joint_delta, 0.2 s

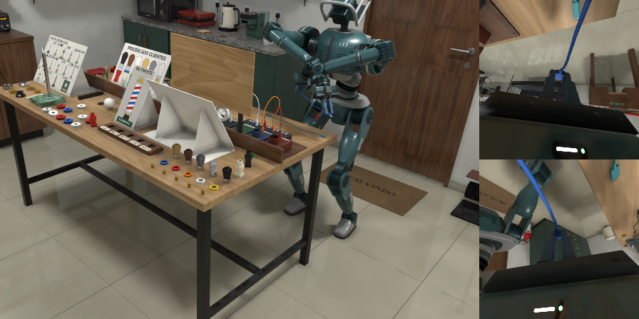R joints 108 5 -112 104 -57 99 29, 295 -69 145, -29 -52 -80, 87 -49 0, 12. L joints 113 31 -121 112 -103 93 -41, 465 224 145, 29 53 -80, -87 49 0, 16. Torso joints 359. Base. Camera 2246 1236 872, -68 -59 -44, -67 74 4

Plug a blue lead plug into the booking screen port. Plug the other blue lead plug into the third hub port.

R500499500499500501500488 L500501500500499499499484 B504465500
